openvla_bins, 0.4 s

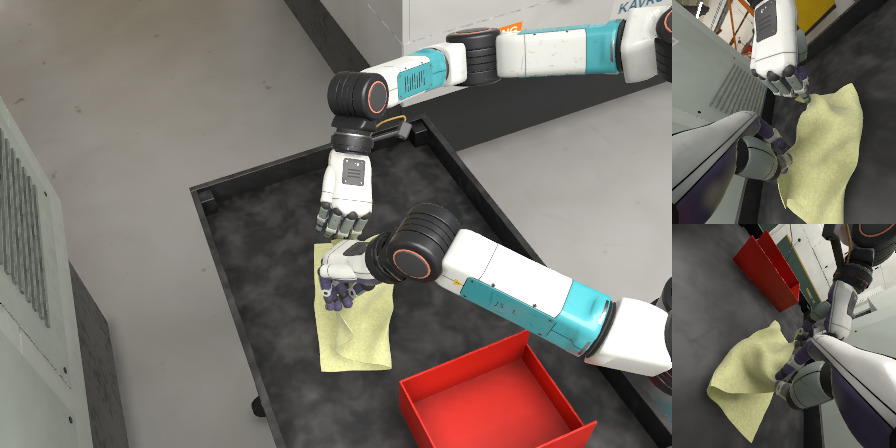R 14 16 1029, -23 69 68, 9 72 -69, 0, tips 16 48 121, 21 61 123, 4 46 122, -13 49 119, -28 51 106. L 23 106 943, -6 73 68, 76 47 -45, 0, tips 16 -53 120, 22 -66 123, 4 -45 122, -13 -51 119, -28 -53 107. Camera 1698, -8 -66 -74

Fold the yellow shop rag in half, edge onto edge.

117 135 136 128 128 128 0 128 128 128 128 128 128 128 128 128 128 128 128 128 128 128 118 134 136 124 144 154 0 128 128 128 128 128 128 128 128 128 128 128 128 128 128 128
